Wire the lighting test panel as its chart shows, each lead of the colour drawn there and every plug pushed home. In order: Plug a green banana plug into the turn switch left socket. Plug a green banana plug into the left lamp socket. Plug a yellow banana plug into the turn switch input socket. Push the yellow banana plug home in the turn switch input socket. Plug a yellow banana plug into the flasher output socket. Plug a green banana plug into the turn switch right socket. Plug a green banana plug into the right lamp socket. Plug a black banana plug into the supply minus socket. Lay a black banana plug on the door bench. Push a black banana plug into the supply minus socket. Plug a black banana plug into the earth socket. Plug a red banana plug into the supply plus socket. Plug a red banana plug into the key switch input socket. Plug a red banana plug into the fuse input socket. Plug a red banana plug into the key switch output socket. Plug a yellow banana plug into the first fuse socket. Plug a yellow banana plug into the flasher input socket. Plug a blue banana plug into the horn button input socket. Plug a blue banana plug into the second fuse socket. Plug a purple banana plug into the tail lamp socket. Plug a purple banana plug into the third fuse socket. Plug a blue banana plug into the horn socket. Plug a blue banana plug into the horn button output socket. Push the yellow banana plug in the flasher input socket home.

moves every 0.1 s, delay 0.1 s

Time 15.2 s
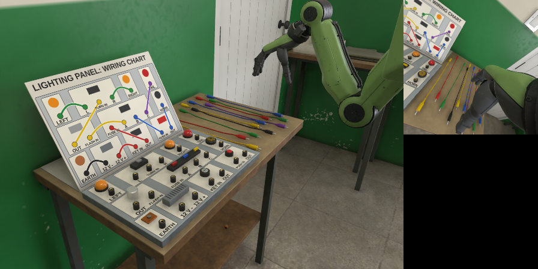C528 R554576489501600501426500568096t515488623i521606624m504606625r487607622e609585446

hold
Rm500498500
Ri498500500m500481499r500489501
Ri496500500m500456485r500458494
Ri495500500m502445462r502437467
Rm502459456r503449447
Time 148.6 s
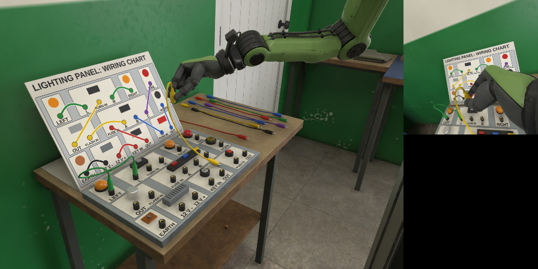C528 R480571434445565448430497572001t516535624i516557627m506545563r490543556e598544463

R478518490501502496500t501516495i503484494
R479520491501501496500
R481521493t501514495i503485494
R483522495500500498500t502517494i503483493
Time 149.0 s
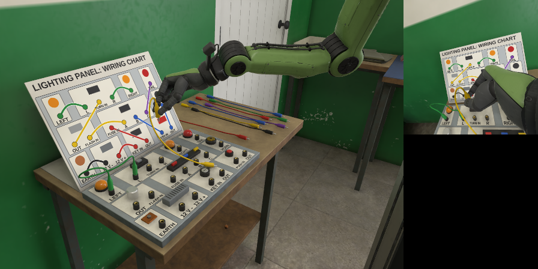C528 R471580430447570451433501574000t515535624i516557627m506545563r490543556e589550450

R485524496500500498500t501515495i502485494
R488526498i502484494
R492527500t502518493i502481492
R495527503501499500500t503521492i503478491
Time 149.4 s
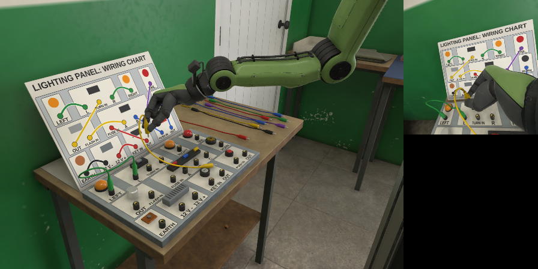C528 R464590428449571451433503574000t515535624i516557626m506545563r490543556e582552443

R497525504t502514495i502486495
R500521504
R500515503i501485494
R500510502i503485495
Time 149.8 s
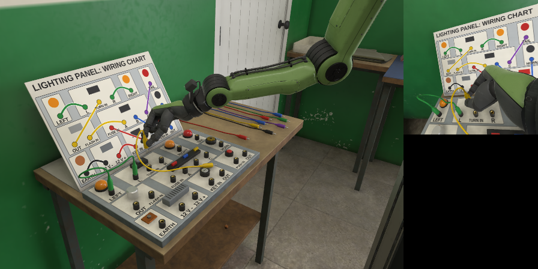C528 R463601429450571451432503573000t515535624i516557626m506545563r490543556e579552441

R500506502
R500503501
hold
hold
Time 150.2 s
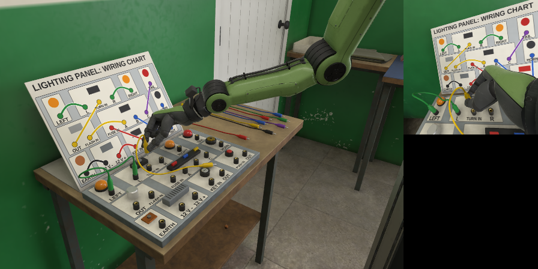C528 R463604430450571451432503573000t515536624i517557627m506545563r490543556e578552440

hold
hold
hold
Rt503514495
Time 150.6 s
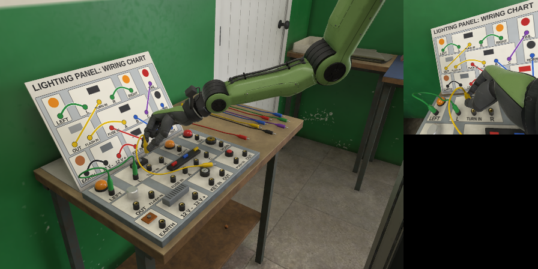C528 R463604430450571451432503573000t515536624i517557627m506545563r490543556e578552440

hold
hold
hold
hold
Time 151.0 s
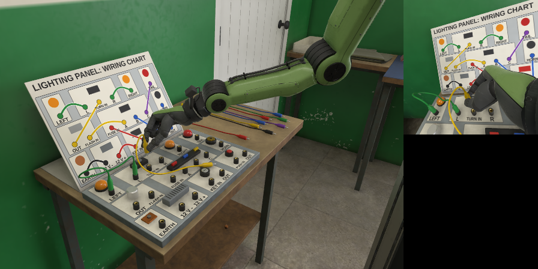C528 R463604430450571451432503573000t516536624i517557627m506545563r490543556e578552440

hold
R500502500500500501500
R501505500
R501508499499500502500
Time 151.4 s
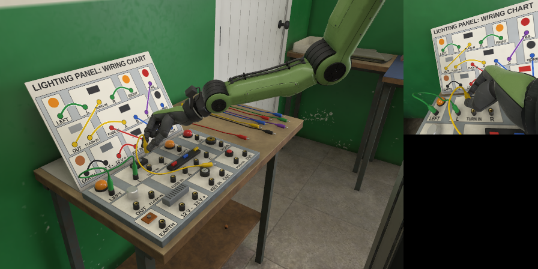C528 R463605430450571451432502573000t516536624i517557627m506545563r490543556e578552440

R501509499498500504500
R502510500497500504500
R502510500498500504500
R502508500498500503500
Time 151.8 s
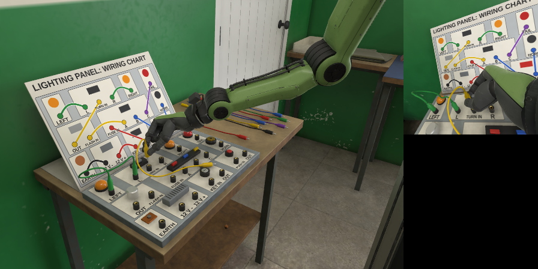C528 R464608430447567449432501573000t516536624i517557627m506545563r490543556e578552439

R501505500
R500503500t503513496
R500501500
hold
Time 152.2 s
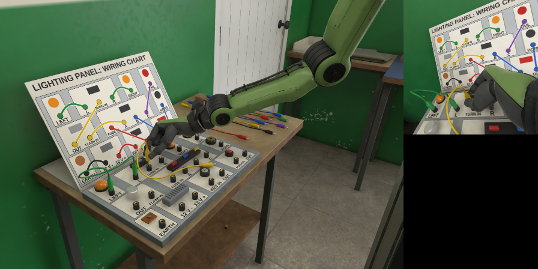C528 R464611430445565447431501573000t516536624i517557627m506545563r490543556e577552439

hold
R500501500500500501500
R500502500
R500503499
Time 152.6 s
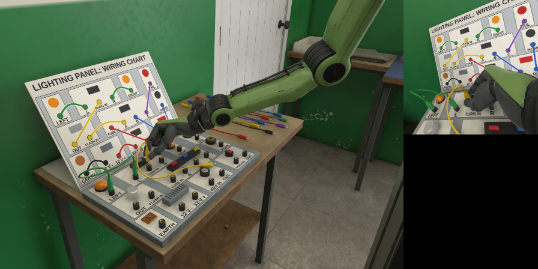C528 R464611430445565447431501573000t517535624i517557627m506545563r490543556e577552439

R500504499500500501500
R500505499
R500505500
R500506500
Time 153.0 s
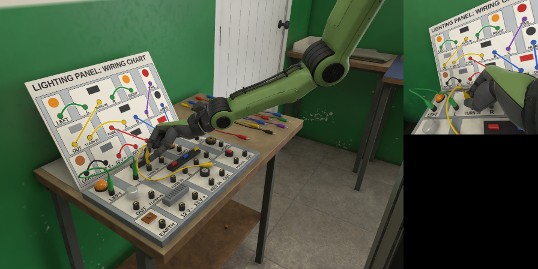C528 R464612430444564447431500572000t517535624i517557627m506545563r490543556e576552438

R501507500t502515495i502483494
R501507499t502518493i502481492
R501507499t502521492i503478490
R501508500t502523491i504476489
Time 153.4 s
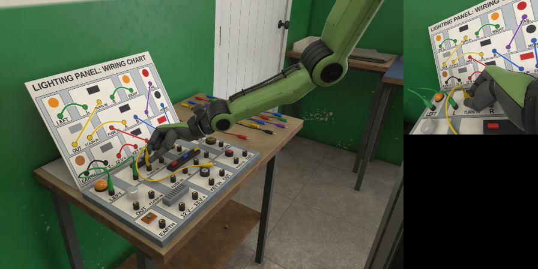C528 R464614430444564447431500572000t517535624i517557627m506545563r490543556e575552438

R501509500t502526489i505473487
R502509499t502528487i506471486
R502510499
Rt501528488
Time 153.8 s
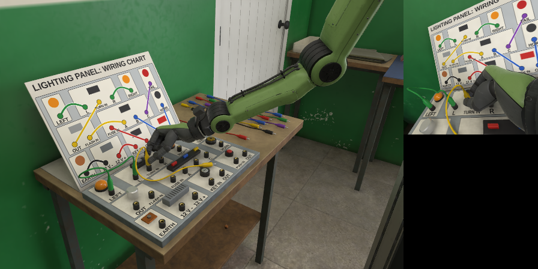C528 R464615430444563447431499572000t519536624i516556626m506545563r490543556e574552437

hold
hold
hold
hold
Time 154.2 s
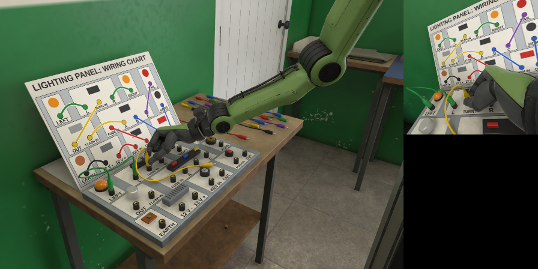C528 R464615430444563447431499572000t518536624i516556626m506545563r490543556e573552437

hold
Rt500527488
R502508499
hold
R502509499
hold
R502510499
Rt499527488i506470485
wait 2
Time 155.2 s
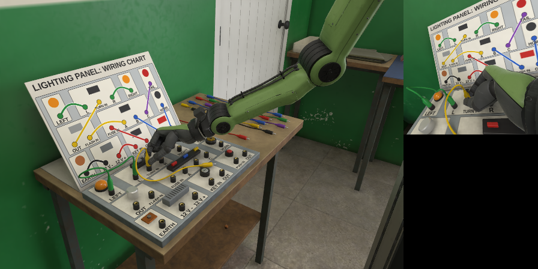C528 R464615430443563447431499572000t518536624i516556626m506545563r490543556e573552437

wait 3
Rt498527488
R503510499
hold
R504510499501500498500
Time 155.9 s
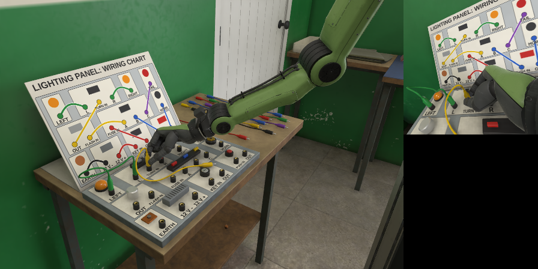C528 R464615430443563447431499572000t518536624i516556626m506545563r490543556e573552437

hold
hold
R503509498
R503507498
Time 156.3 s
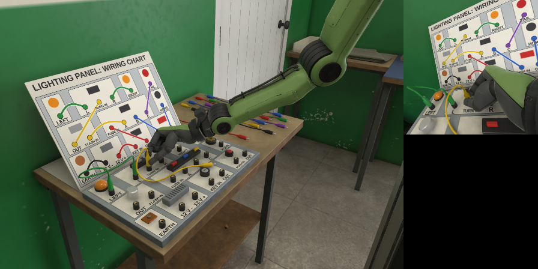C528 R464615430443563447431498572000t518536624i516556626m506545563r490543556e573552437

R503506499t498527488
R503504499
R503502499
R502501499
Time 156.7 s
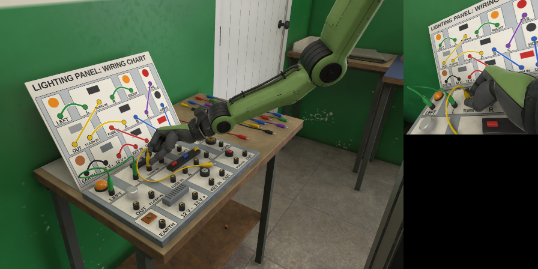C528 R464615430444564447431499572000t516536624i516557626m506545563r490543556e574552437

R502500499
R502500500500500499500
R502500500
hold
